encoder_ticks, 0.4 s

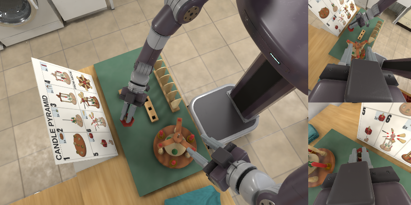R joints -6 80 24 49 -53 -39 24, 652 -17 108, 63 57 -54, 67 -74 0, 16. L joints 27 33 18 94 -121 -62 39, 486 219 359, 25 -72 -65, -94 -33 0, 43. Torso joints 901. Camera 610 259 932, -10 -33 -94, -92 39 -4
1982,2963,2323,2607,1444,1608,2325,16,2359,2428,2252,3122,670,1345,2495,43,901

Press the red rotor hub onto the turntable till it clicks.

1899,2703,2462,2793,1620,1589,2215,1,2359,2428,2252,3122,671,1346,2495,43,901
